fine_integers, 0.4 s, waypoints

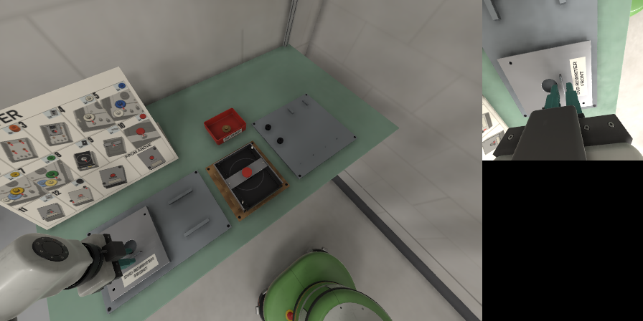R 630 414 48, 0 0 -100, -100 1 0, 16. Base. Head -34 64. Camera 493 160 542, 36 -25 -90, -57 -82 0
62978,41442,4781,-22060,22326,-9,1593,0,0,0,-6019,11190

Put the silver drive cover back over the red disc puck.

63014,41279,3788,-22054,22318,-10,1893,-1,-1,0,-6017,11190
